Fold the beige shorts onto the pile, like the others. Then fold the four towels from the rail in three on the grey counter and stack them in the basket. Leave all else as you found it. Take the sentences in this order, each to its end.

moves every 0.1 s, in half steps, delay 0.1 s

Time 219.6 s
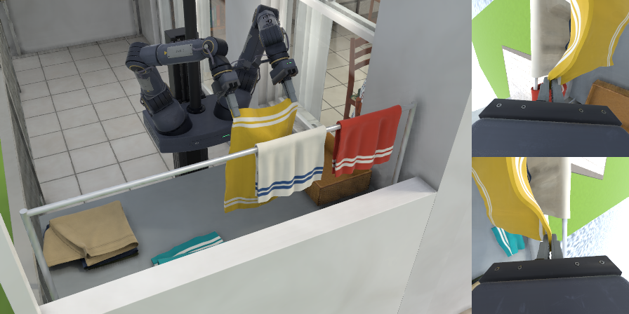C538 R504710571531570436531429437004e417692640 L550710593531571436469571564005e529682708

hold
hold
hold
hold
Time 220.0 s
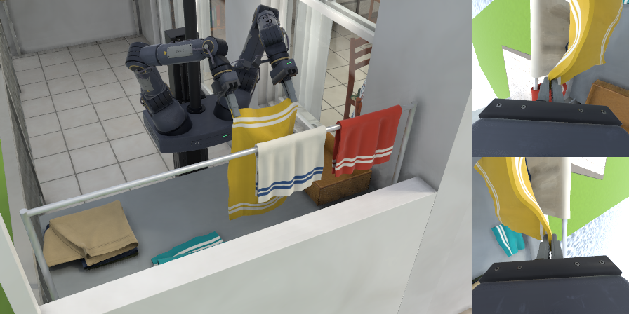C538 R504710571531570436531429437004e417692640 L550710593531571436469571564005e529682708

hold
hold
hold
hold
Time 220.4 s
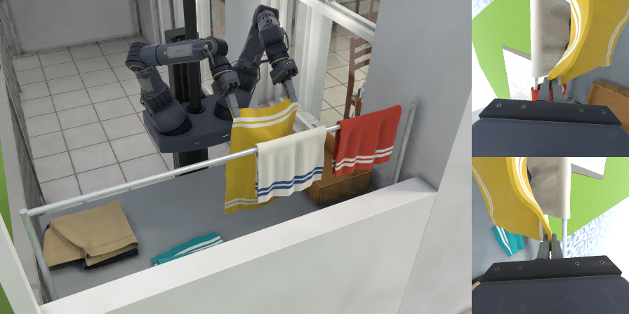C538 R504710571531570436531429437004e417692640 L550710593531571436469571564005e529682708

hold
hold
hold
hold
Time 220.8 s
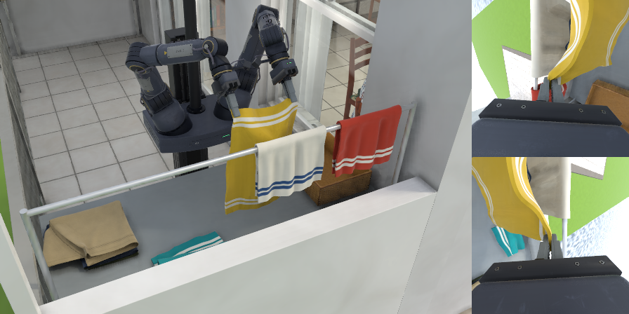C538 R504710571531570436531429437004e417692640 L550710593531571436469571564005e529682708

R501508494498500500500 L503508497498500500500
R505516489 L509516490496500499500
R506522485497500497500 L511522488497500497500
R505522487 L511522490497500497500
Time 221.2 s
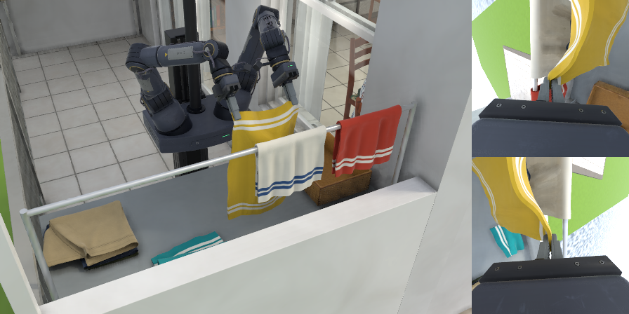C538 R505713568532569435530428438004e417693639 L552713591532569435470572562005e530683707

R502522490496500499500 L508522494494500499500
R502524492496500499500 L505522495
R501526494 L505524497496500499500
R500526498498498500500 L504526499
